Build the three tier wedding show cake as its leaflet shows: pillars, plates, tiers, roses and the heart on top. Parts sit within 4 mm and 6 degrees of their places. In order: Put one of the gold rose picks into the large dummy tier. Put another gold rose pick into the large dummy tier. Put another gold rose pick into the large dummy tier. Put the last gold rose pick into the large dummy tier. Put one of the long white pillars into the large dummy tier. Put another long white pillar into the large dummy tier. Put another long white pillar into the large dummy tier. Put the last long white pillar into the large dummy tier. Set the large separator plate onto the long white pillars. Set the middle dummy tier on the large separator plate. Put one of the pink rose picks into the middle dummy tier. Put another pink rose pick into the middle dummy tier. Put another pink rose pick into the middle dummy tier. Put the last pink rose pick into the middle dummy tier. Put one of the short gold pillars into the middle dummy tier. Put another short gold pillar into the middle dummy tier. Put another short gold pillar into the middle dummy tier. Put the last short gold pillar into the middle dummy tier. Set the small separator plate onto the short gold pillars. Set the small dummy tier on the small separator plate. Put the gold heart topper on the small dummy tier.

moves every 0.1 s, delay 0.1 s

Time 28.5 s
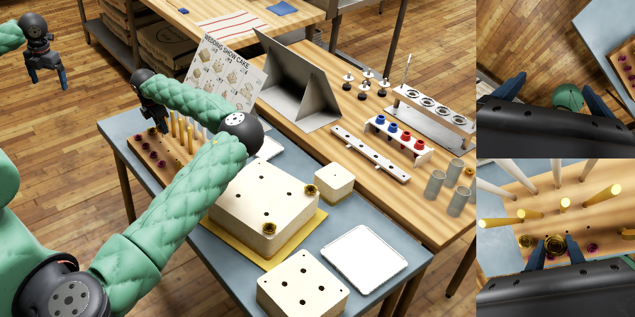C541 R439757577517598513558501419039e508680472 L339725598500600500595500468110e234697533

R530487452
R530488452
R529488452
R530488451e531493464
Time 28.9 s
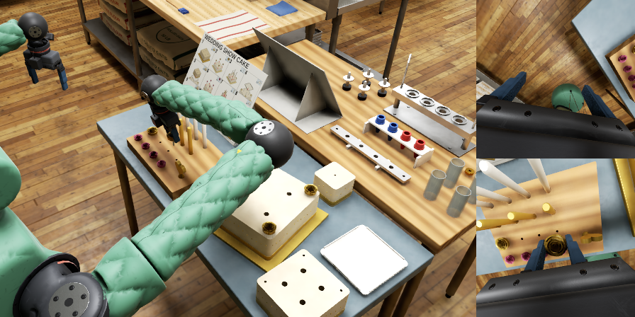C541 R449753561517598513558500419039e520677461 L339725598500600500595500468110e234697533

R531488451e530491461
R531488451
R531487451
R530488452
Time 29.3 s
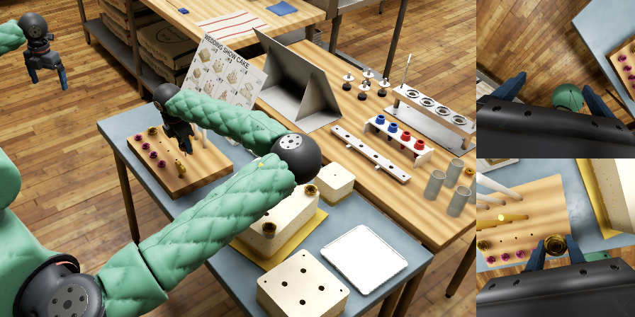C541 R462748541517598513558500419039e534672443 L339725598500600500595500468110e234697533

R530488453
R529488453
R530488452e522498453
R530488451e520498451
